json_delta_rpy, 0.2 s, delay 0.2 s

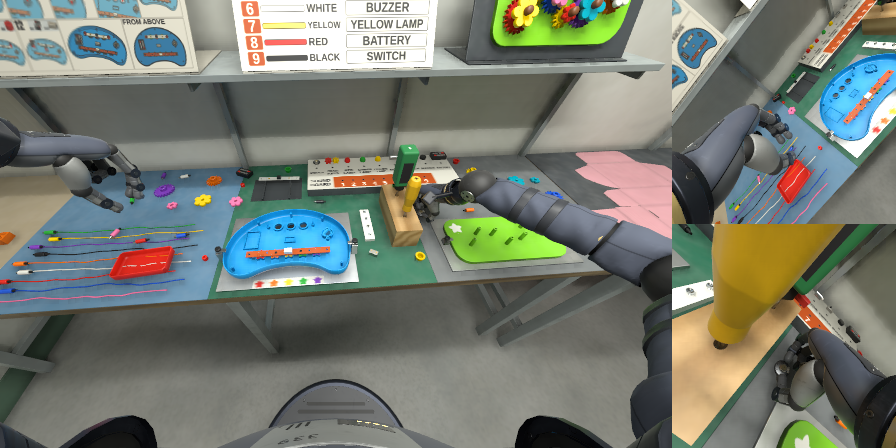R 628 -265 14, 3 1 -100, 96 28 3, 12, tips 17 27 107, 17 64 108, 6 44 70, -10 40 62, -21 39 57. L 420 360 268, 0 0 -100, -97 25 0, 19, tips 15 -30 124, 24 -64 126, 7 -63 126, -10 -40 66, -22 -39 60. Base. Head 0 49. Camera 129 0 534, 66 0 -75, 0 -100 0

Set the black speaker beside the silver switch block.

{"right": {"position": {"x": -24.3, "y": 1.2, "z": 12.2}, "rotation": {"roll": 0.0, "pitch": -0.2, "yaw": -7.3}, "grip": 0.09, "thumb": {"thumb_x": 0.1, "thumb_y": 1.2, "thumb_z": -0.1}}}
